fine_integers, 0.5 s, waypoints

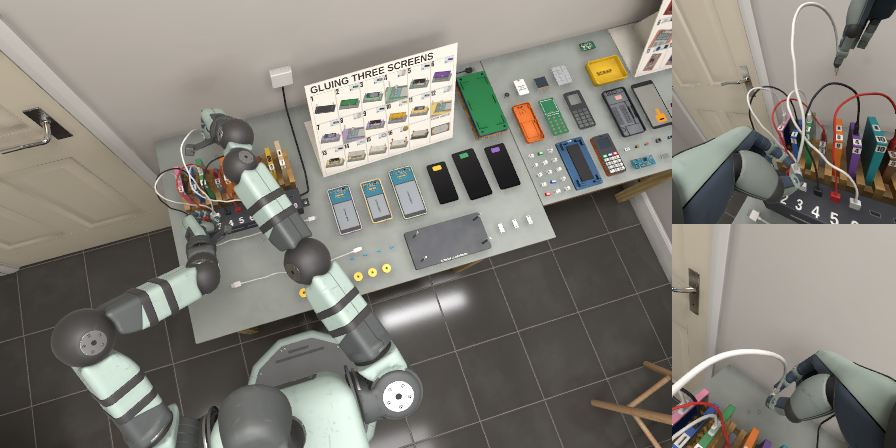R 722 34 287, 3 39 -92, 100 -1 3, 1, tips 13 30 105, 14 50 105, 6 38 53, -8 36 47. L 558 81 190, 43 -44 -79, -71 -70 0, 5, tips 13 -27 104, 14 -50 105, 6 -38 53, -8 -36 47. Base. Camera 184 -106 1253, 25 -10 -96, -28 -96 2
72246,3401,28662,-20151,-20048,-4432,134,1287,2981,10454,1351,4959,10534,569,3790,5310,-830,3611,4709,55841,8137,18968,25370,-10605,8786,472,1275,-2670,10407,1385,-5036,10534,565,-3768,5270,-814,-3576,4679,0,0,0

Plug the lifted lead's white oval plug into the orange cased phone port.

73547,4180,24407,-20148,-20054,-4356,0,1406,3825,10205,1507,4105,10249,568,3794,5304,-830,3658,4716,55821,8208,17484,25382,-10613,8781,0,1405,-3618,10118,1504,-4104,10216,563,-3719,5304,-809,-3500,4747,0,1,3
